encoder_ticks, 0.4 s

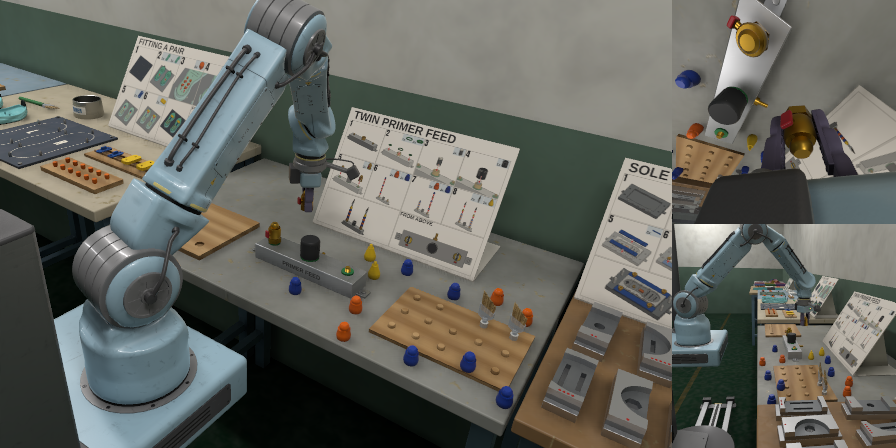R joints 15 38 29 104 -39 52 -119, 564 50 118, 1 0 -100, 73 69 0, 28. Torso joints 507. Base. Camera -342 -562 662, 76 45 -47, 54 -84 7
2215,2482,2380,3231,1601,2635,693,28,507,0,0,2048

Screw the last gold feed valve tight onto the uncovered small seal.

2355,2461,2432,3297,1574,2610,461,18,507,0,0,2048
